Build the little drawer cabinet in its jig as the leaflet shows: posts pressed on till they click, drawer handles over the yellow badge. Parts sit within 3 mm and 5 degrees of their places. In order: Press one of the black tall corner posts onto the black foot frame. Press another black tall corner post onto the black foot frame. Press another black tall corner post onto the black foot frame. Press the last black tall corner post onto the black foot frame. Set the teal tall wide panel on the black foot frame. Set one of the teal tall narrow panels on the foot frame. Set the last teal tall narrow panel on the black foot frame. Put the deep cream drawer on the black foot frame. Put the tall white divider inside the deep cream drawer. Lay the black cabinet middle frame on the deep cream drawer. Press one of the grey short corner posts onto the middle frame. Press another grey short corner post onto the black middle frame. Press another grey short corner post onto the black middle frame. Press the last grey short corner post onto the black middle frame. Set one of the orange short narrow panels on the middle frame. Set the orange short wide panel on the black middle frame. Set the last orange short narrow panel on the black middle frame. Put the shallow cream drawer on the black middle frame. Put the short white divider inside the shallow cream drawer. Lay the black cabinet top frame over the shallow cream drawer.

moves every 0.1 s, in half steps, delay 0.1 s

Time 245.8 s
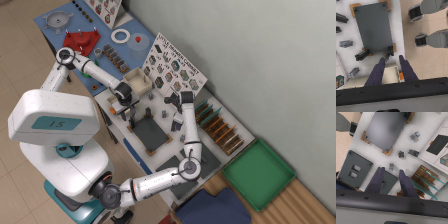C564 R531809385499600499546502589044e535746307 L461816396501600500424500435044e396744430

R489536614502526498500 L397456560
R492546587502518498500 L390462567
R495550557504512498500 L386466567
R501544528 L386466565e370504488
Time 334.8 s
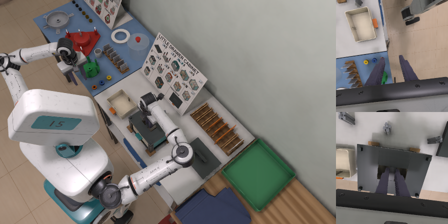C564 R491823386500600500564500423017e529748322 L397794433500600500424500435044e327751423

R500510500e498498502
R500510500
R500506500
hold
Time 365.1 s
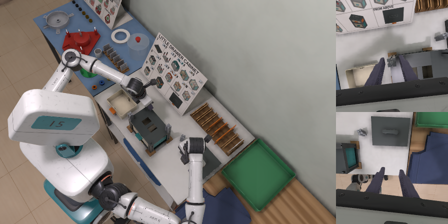C564 R538798327500600500553500415044e534751254 L488816413520597517565500424044e404740425

R499542595500556500500e520478578 L500496500
R500546604502562498500 L500486500
R501550610502566498500 L500468500
R501550610502568500500 L500440500
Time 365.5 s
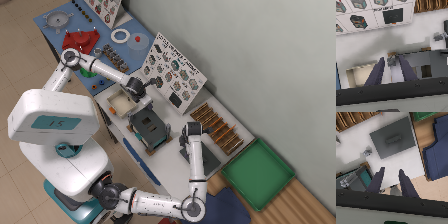C564 R538808348500600499511499401044e538747271 L488813413520596517565500424044e404739425

R500552608502566500500 L496422502
R499552597502558498500 L476426506500500502500
R500552580502548498500 L449444511498500504500e456468506
R500554558502534498500 L413466518495500507500e426478521
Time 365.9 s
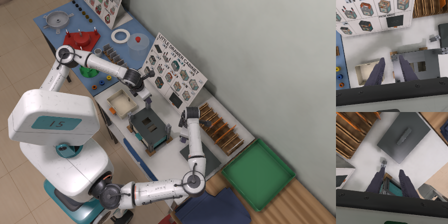C564 R538821372500600499461499408044e538749298 L483797414519597517565500424044e398731425

R501554536502522498500 L386482525493500509500
R502544518 L372494528493500509500
R501530506502502500500 L368500529493498509500
R500514500 L366502529491500511500
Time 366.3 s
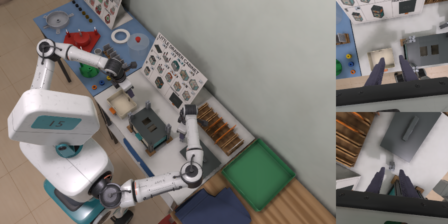C564 R538830377500600499452499412044e537752303 L459794419515598513565500424044e380731430

R500504500502500500500 L368502529491500511500
R500500500 L368502529491500511500
L368500529493500511500e388524483
L368500529493500511500
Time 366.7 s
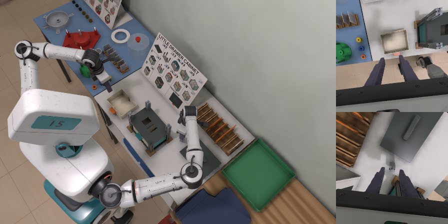C564 R538831377500600500452500412044e537753303 L430794426509599506565499424044e354737431

L374500528493500511500
L392502525493500511500
L411502519495500509500
L439500514497500506500
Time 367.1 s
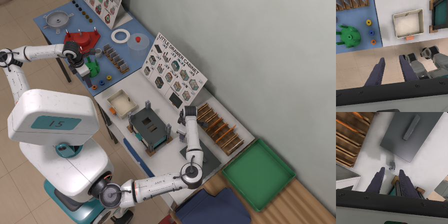C564 R538831377500600500452500412044e537753303 L405794431503600501565499424044e332745425

L463500510499500506500
L482500506
hold
hold
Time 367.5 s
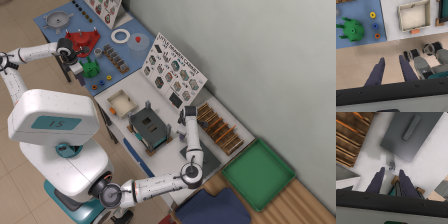C564 R538831377500600500452500412044e537753303 L398794433500600500565500424044e326748422

hold
L500502500
hold
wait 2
R500510500500496500500
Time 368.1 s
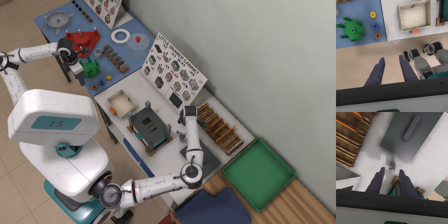C564 R538831377500600500452500412044e537753303 L398794433500600500565500424044e326748423

R498520500500492500500
R498532500500492500500
R500542500500494500500
R502548500e499512508
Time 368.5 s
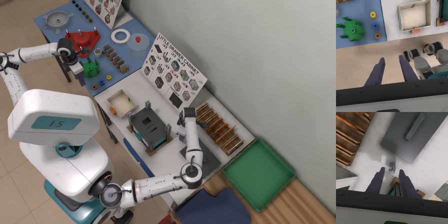C564 R538836377500600500457500410044e538755303 L398794433500600500565500424044e326748423

R500546498e499510508
R500534500e500512500
R500524500e500516504
R500512500e500510502
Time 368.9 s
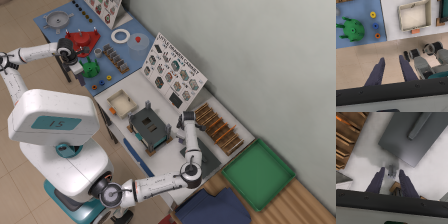C564 R538845377500600500457500410044e537758305 L398794433500600500565500424044e326748423

hold
hold
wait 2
R500500500500500500460
R500500500500500500460
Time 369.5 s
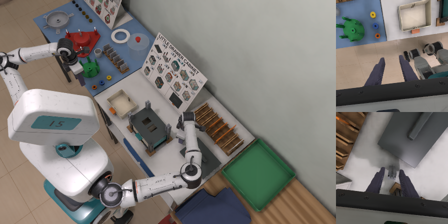C564 R538846377500600500457500410044e537760305 L398795433500600500565500424044e326748423

R500500500500500500460
R500500500500500500470
hold
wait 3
R500482500
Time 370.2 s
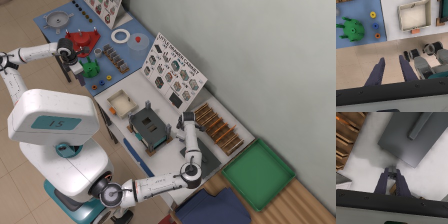C564 R538846377500600500457500410021e537760305 L398794433500600500565500424044e326748423

R500462500
R500430500
R500404500
R500384500
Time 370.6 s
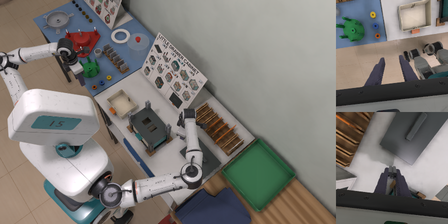C564 R538831377500600501457501410021e538753303 L398794433500600500565500424044e326748423

R496378498498498500500
R481390494498486500500e491448493
R460412486500470500500
R433434474500450500500
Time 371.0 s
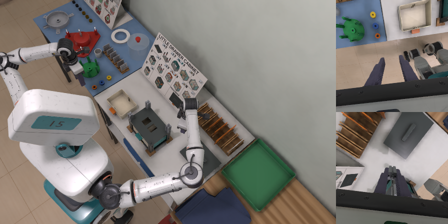C564 R533808376501600501468501405021e536743300 L398795433500600500565500424044e326748423

R408450463498432500500
R391464456498420502500
R387476455498414502500
R396486460498420502500
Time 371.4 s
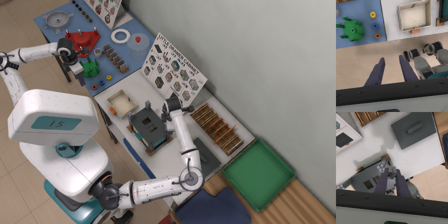C564 R514799368501600501517501401021e536740297 L398794433500600500565500424044e326748423

R410496464498432502500
R429514473498448502500
R450530481498462502500e501504508
R473534491498480502500
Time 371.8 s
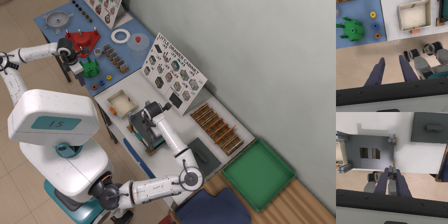C564 R496800361501600500560500420021e536739297 L397794433500600500565500424044e326748423

R490532497500494502500
R496520500
R500506500
hold
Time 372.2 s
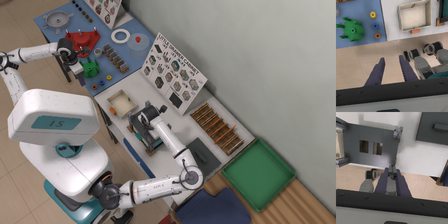C564 R494805360500600500565500424021e536741298 L398795433500600500565500424044e326748423

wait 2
R500500500
R500502500
R500506498
R500510498
R500510500
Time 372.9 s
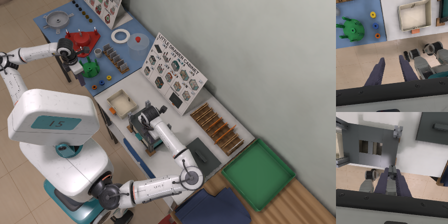C564 R494806360500600500565500424021e536741298 L398794433500600500565500424044e326748423

R498510500
R498512500
R500512500
R500510500
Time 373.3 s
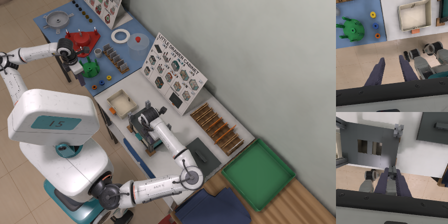C564 R494809360500600500565500424021e537743298 L398794433500600500565500424044e326748423

R500510500
R500510500
R500510500
R500512500
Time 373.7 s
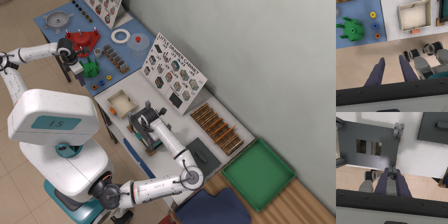C564 R494811360500600500565500424021e537743298 L398794433500600500565500424044e326748423

R500512500
R500510500
R500510500
R500512500
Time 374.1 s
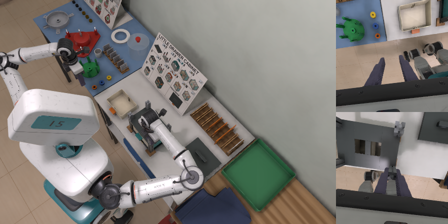C564 R494813360500600500565500424021e537745298 L398794433500600500565500424044e326748423

R500512500
R500510500
hold
hold
hold
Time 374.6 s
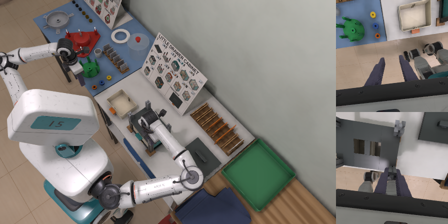C564 R494815360500600500565500424021e537745299 L397794433500600500565500424044e326748423

hold
hold
R500508500500500500515
R500506500500500500511
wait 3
R500496500
